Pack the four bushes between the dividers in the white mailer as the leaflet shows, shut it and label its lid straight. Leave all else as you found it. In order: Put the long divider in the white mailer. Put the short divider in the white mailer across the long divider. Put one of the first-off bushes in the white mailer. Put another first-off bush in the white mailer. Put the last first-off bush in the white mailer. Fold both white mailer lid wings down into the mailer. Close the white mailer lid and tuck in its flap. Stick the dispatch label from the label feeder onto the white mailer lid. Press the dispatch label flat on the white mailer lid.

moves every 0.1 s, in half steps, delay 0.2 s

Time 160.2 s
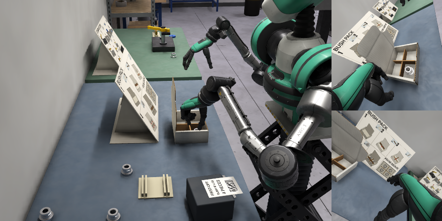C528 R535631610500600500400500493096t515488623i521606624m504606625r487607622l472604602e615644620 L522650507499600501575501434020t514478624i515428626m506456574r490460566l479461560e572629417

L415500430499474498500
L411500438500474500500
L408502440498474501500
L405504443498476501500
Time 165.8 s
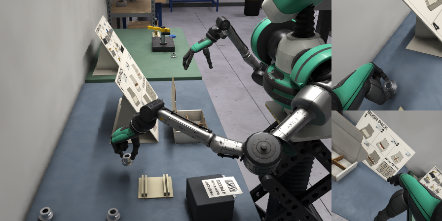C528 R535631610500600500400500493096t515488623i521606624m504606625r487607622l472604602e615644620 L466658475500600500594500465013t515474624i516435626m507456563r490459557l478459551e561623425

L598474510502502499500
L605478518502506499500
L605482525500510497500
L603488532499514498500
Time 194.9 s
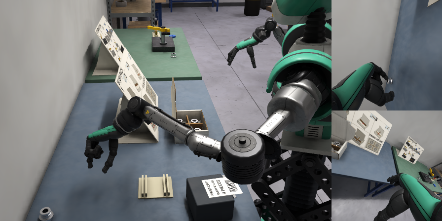C528 R587631618500600500408500539096t515488623i521606624m504606625r487607622l472604602e663644590 L447648446477585452591500458021t515479624i515428626m506457574r490460566l479461559e541606399

L504500492500498500500 B500501495
hold
B500501499
L500500500
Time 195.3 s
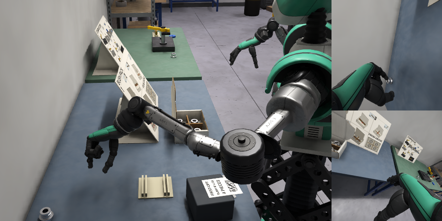C528 R589631618500600500408500540096t515488623i521606624m504606625r487607622l472604602e664644589 L447648446477585452591501458021t515479624i515428626m506457574r490460566l479461559e540605398

hold
hold
hold
hold
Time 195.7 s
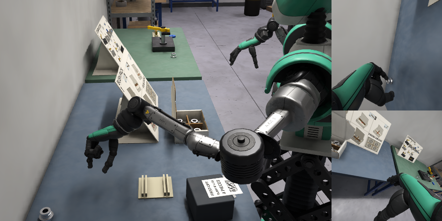C528 R589631618500600500408500540096t515488623i521606624m504606625r487607622l472604602e664644589 L447648445477585452591500458021t515479624i515428626m506457574r490460566l479461559e540605398

L489502493t500504500i500496499
L476506483t500506500i500494499
L459514471i500495500
L444520466500498500500
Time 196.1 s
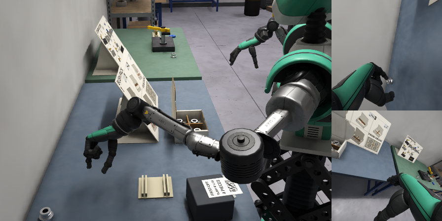C528 R589631618500600500408500540096t515488623i521606624m504606625r487607622l472604602e664644589 L446649445477585452591500458024t515480624i515426625m506457574r490460566l479461559e540606398

L432522460
L426520457
L421522453
L420526452501498502500
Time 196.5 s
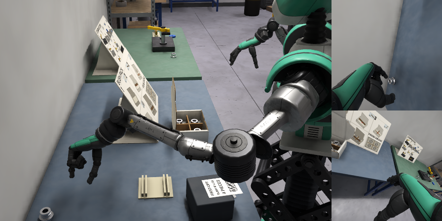C528 R589631618500600500408500540096t515488623i521606624m504606625r487607622l472604602e664644589 L432653436478585452591500459030t515484624i515422625m506457574r490460566l479461559e536609404

L425526455
L435522460
L451516471
L466510481498500501500
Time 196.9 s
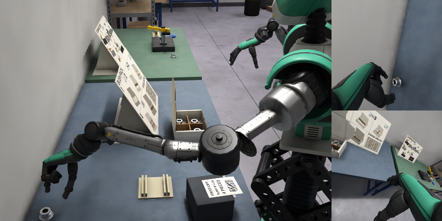C528 R589631618500600500408500540096t515488623i521606624m504606625r487607622l472604602e664644589 L417659427479585452592500460030t515484624i515422625m506457574r490460566l479461559e529612415

L481504489
hold
hold
hold
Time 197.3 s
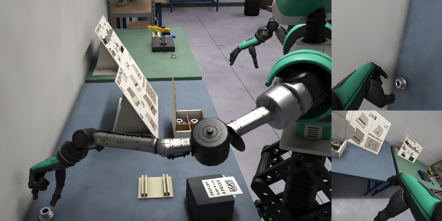C528 R589631618500600500408500540096t515488623i521606624m504606625r487607622l472604602e664644589 L412660424479585452592499460030t515484624i515422625m506457574r490460566l479461559e526611421

L500500500
hold
L498504501
L498514501
L498522501
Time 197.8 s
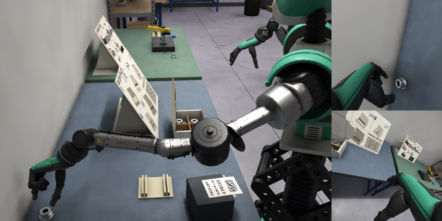C528 R589631618500600500408500540096t515488623i521606624m504606625r487607622l472604602e664644589 L412660424479585451592500460030t515484624i515422625m506457574r490460566l479461559e526611421

L500526500
L501526502
L501526502
L501526502
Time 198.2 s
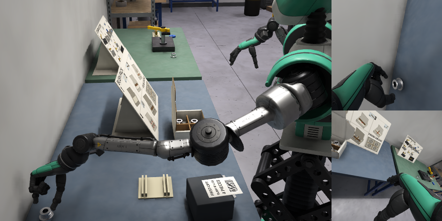C528 R589631618500600500408500540096t515488623i521606624m504606625r487607622l472604602e664644589 L412666425479585451592500460030t515484624i515422625m506457574r490460566l479461559e526613423

L500524503
L500518503
hold
L502502499
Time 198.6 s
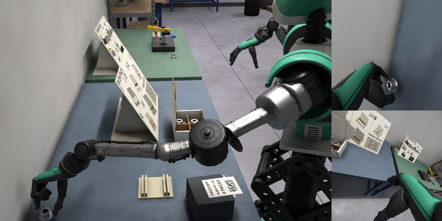C528 R589631618500600500408500540096t515488623i521606624m504606625r487607622l472604602e664644589 L412670425479585452592500460030t515484624i515422625m506457574r490460566l479461559e526614424

hold
hold
Lt500494500i500505500
hold
Li500505500
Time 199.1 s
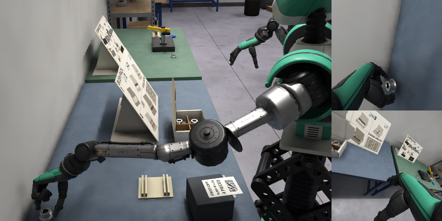C528 R589631618500600500408500540096t515488623i521606624m504606625r487607622l472604602e664644589 L412671425479585451592500460030t515484624i515422626m506457574r490460566l479461559e526614425

Lt500496500i500505500
Li500505500
Lt500497500i500505500
Lt500496500i500506500
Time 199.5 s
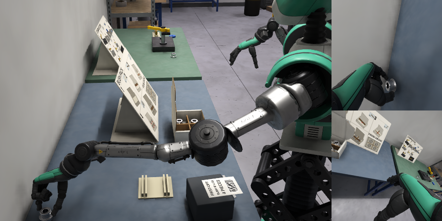C528 R589631618500600500408500540096t515488623i521606624m504606625r487607622l472604602e664644589 L412671425479585451592500460020t516478624i515429626m506457574r490460566l479461559e526614425

Li500506500
Lt499496500i500506500
Lt500498500i500504499
Lt500492498i501509497m500500498r500500499l500500499
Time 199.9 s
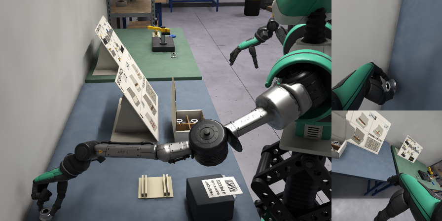C528 R589631618500600500408500540096t515488623i521606624m504606625r487607622l472604602e664644589 L412671425479585451592500460014t516475624i515434626m506457574r490460566l479461559e526614425

Lt501486496i502514495m500500497r500500497l500500497
Lt501484495i502515495m500500497
Lt501483495i502515495m500500497r500500497l501500497
Lm500500497r500500497l501499498
